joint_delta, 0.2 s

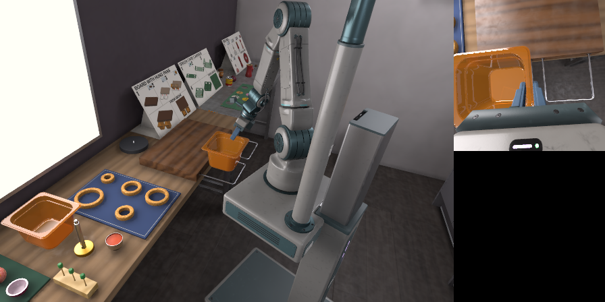R joints 34 20 3 141 72 19 -120, 405 -124 159, 35 18 -92, 33 -94 -6, 14. Torso joints 580. Base. Camera -286 795 833, 52 -66 -55, -76 -65 7

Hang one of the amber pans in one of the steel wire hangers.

R537543535504613479372486 B500500500
